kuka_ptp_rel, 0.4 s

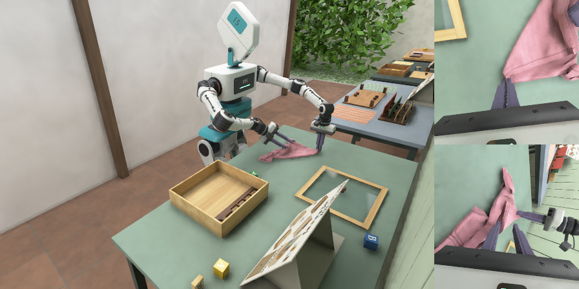R joints 77 32 -116 122 -4 -53 3, 462 25 63, 66 54 -53, 41 33 85, 36. L joints 79 16 -88 52 82 -83 -53, 600 153 27, 0 0 -100, -100 -2 0, 3. Torso joints 360. Base. Camera 1051 -1226 801, -60 64 -48, 74 67 -3

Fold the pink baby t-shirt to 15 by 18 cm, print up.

R: GRIP(17.6)
L: GRIP(1.3)
